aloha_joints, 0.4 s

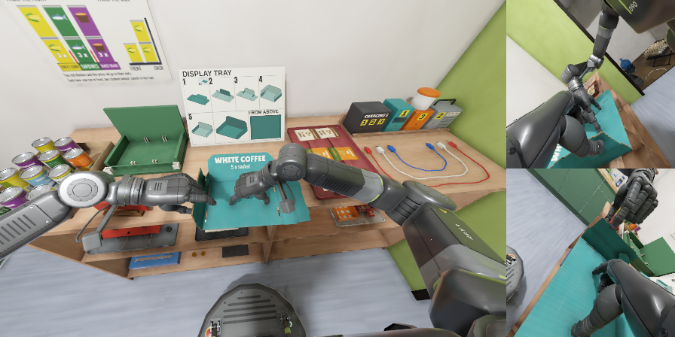R joints 63 36 -68 116 72 -65 -17, 392 -17 13, 11 0 -99, 6 100 1, 71, tips 15 -13 122, 15 103 124, 6 44 74, -10 40 66, -21 39 60. L joints 45 68 -47 128 116 -43 -54, 340 111 97, 14 -47 -87, -1 88 -47, 39, tips 15 -10 125, 15 -84 126, 6 -43 74, -10 -40 66, -21 -39 60. Torso joints 257. Base. Head -5 44. Camera 107 -6 495, 67 -6 -74, -9 -100 1
[0.781, 1.183, -0.824, 2.235, 2.030, -0.752, -0.951, 0.41, 0.015, -0.010, 0.125, 0.015, -0.084, 0.126, 0.006, -0.043, 0.074, -0.010, -0.040, 0.066, -0.021, -0.039, 0.060, 1.099, 0.630, -1.184, 2.018, 1.262, -1.128, -0.293, 0.74, 0.015, -0.013, 0.122, 0.015, 0.103, 0.124, 0.006, 0.044, 0.074, -0.010, 0.040, 0.066, -0.021, 0.039, 0.060, 0.257, 0.000, 0.000, 0.000, -0.086, 0.767]

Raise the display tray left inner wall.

[0.803, 1.149, -0.840, 2.231, 2.002, -0.761, -0.912, 0.40, 0.017, -0.010, 0.124, 0.015, -0.084, 0.126, 0.006, -0.043, 0.074, -0.010, -0.041, 0.066, -0.021, -0.039, 0.060, 1.087, 0.631, -1.195, 2.011, 1.254, -1.124, -0.297, 0.59, 0.018, -0.008, 0.123, 0.017, 0.091, 0.127, 0.006, 0.044, 0.074, -0.010, 0.040, 0.066, -0.021, 0.039, 0.059, 0.257, 0.000, 0.000, 0.000, -0.086, 0.767]
